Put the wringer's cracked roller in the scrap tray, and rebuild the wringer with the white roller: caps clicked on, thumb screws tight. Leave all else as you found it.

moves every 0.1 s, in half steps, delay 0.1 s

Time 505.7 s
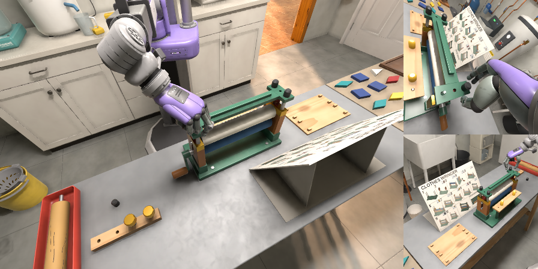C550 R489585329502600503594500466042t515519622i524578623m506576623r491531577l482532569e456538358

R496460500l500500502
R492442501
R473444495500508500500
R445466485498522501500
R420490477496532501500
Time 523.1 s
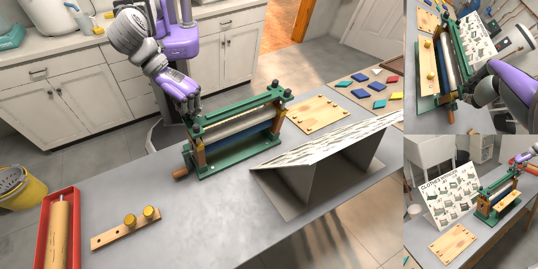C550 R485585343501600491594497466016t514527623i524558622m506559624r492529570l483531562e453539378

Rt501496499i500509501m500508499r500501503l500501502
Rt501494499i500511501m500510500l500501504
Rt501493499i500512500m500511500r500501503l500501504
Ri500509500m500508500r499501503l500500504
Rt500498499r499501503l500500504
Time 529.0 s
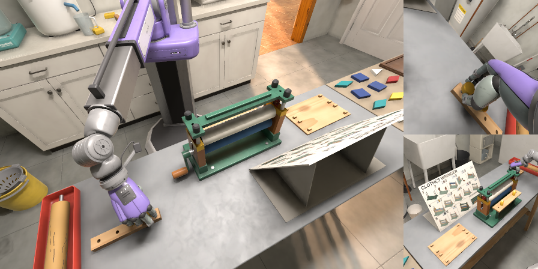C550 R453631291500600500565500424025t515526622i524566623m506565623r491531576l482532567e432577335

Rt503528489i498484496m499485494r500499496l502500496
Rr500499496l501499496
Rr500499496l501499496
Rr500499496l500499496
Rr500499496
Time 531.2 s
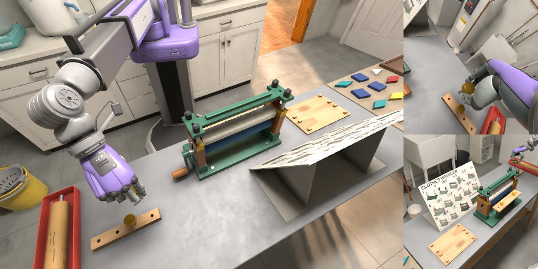C550 R454596294499600499570500429024t515527622i524566623m505565623r492528565l484531556e432547337

R532410544502486499500
R543424556499482498500
R552438564499482498500
R555440567500482500500
R558444568502480499500
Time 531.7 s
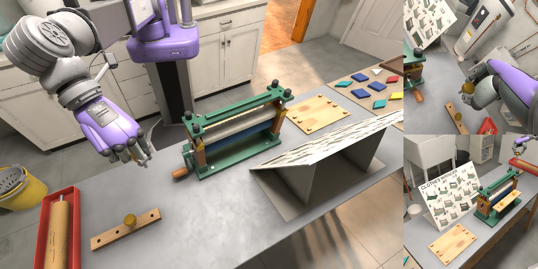C550 R463575305500600499579500439023t515527622i524566623m505565623r492528565l484531556e438529345

R557448570502480499500t502527490i497484496l500500501
R564456567502478499500
R575468561502476499500
R585482555502474499500
R590496556500474500500
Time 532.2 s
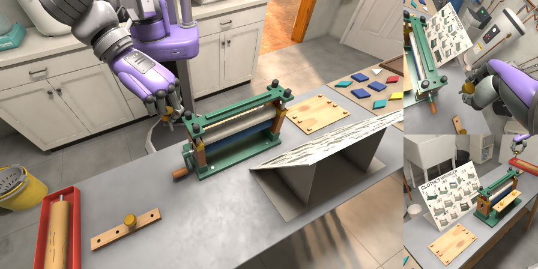C550 R480563322499600500589500455024t515526622i524566623m505565623r492528565l483531556e450519356

R590500557499474498500
R590498562501474497500
R588496563501474497500
R589498560502474499500
R590498557500472500500
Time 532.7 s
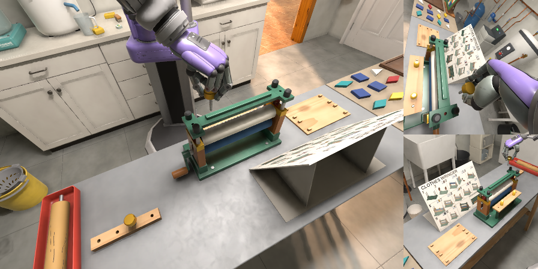C550 R503563337499600499597500476023t514526622i524565623m505565623r492528565l483531556e468519363

R590498556499472498500
R586498557501474497500
R585500560501474497500
R585498560502474499500
R590496557502474499500
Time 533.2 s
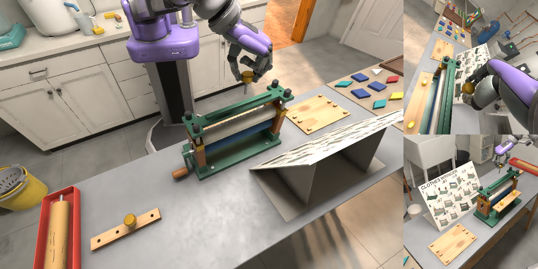C550 R529563353500600499600500502023t514526622i524565623m505565623r492528565l483531556e492519371

R589496554499476498500
R582500548499476498500
R568510543501478497500
R557522538502482499500
R541528529500486500500
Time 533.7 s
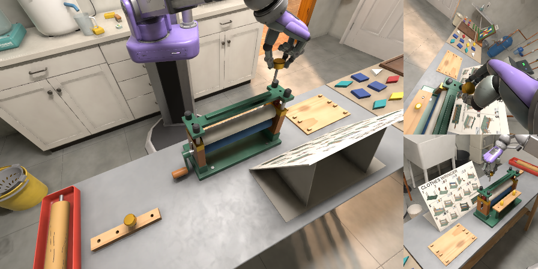C550 R548564364500600499598500522023t514526622i524565623m505565623r492528565l483531556e508520375

R526526518499492498500
R509522507
R501522504
R498522501
R498520501
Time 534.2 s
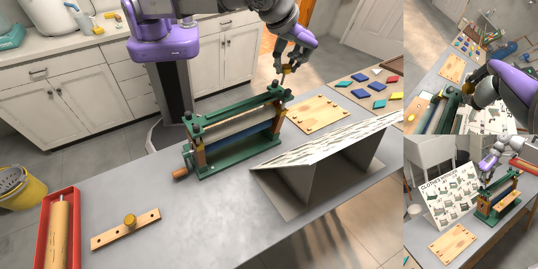C550 R555571369500600500596500528023t514526622i524565623m505565623r492528565l483531556e514526377

R498512501
R498504501
hold
hold
R498500501503500501500
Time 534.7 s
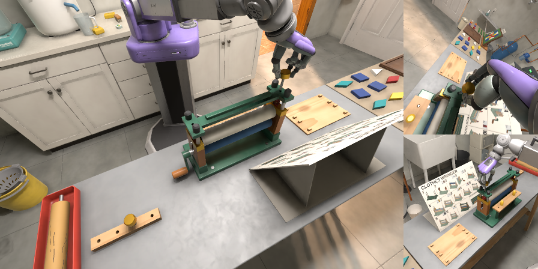C550 R555575368500600500596500528023t514526622i524565623m505565623r492528565l483531556e514529377

R500502500503500503500
R502502499
R502502499
R501504502
R499504503
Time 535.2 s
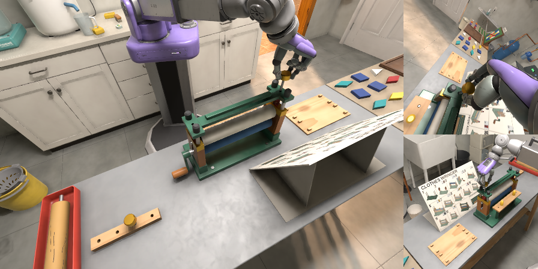C550 R555576368499600501596501528023t514526622i524565623m505565623r492528565l483531556e515529376

hold
Ri497483495m501486494
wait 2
R496498501
R496500501m500487495
R496502501
R496504501
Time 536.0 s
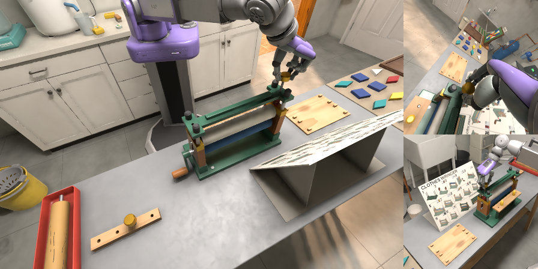C550 R556577368499600501596501528024t514526622i523565623m506565623r492528565l483531556e515530376

hold
hold
R496504501500508500500
R496504500500518500500
R496504500500528500500
R496504500500536500500
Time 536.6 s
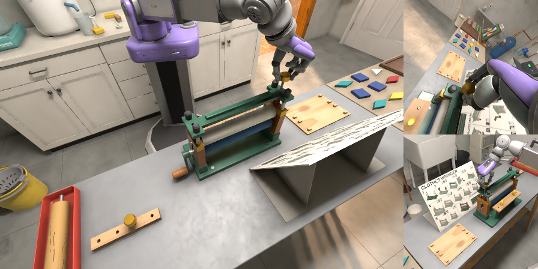C550 R556577368499600501598500520024t513526622i523565623m507565623r492528565l483531556e514531378

R497504499500540500500
R497504499500542500500
R497504499500542500500
R497502499500542500500t505527490i498484496
R497502499500542500500
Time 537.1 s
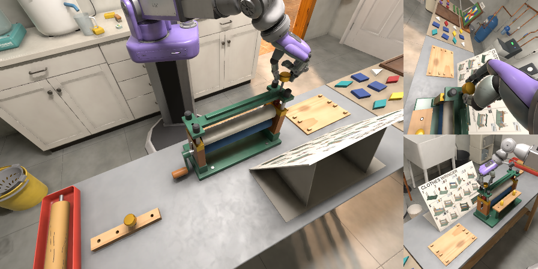C550 R556577368500600502599500485024t513526622i523565623m507565623r492528565l483531556e512531386

R497502499500542500500
R497502499498542501500
R497502499498542501500
R496502500500542500500
R496502500500542500500t506527490
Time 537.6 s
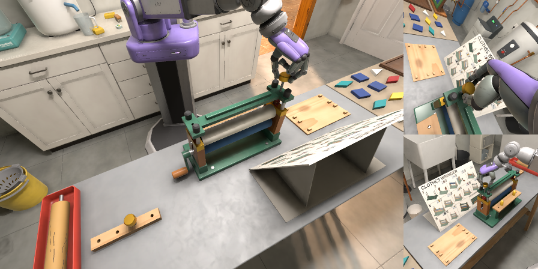C550 R556577368500600502587501450024t514526622i524565623m507565623r492528565l483531556e512531395

R496502500500542500500
R496502500498542501500
R496502500498542501500
R496502500500542500500
R496502500500542500500
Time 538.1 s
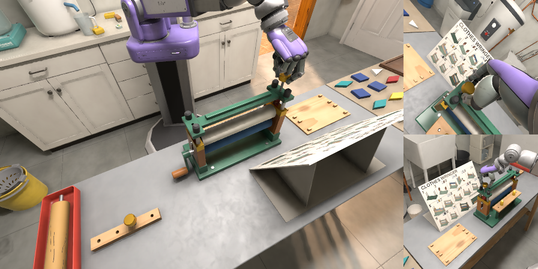C550 R555577368501600501563500422024t516526622i524565623m507565623r492528565l483531556e516531403

R498502501500542500500
R496502501500542500500
R496502501500542500500
R496502501499542503500
R496502501499542503500
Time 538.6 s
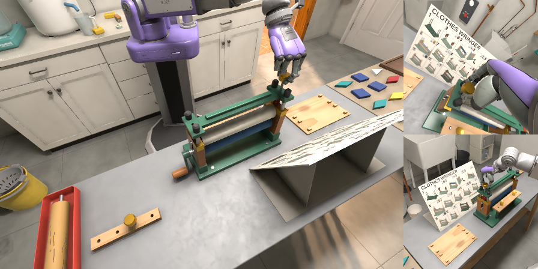C550 R555577368502600501531501405024t516526622i525565623m507565623r492528565l483531556e522531408

R496502501500542500500
R496502501500544500500
R496502501501544502500
R496500501501542502500
R496500501500542500500
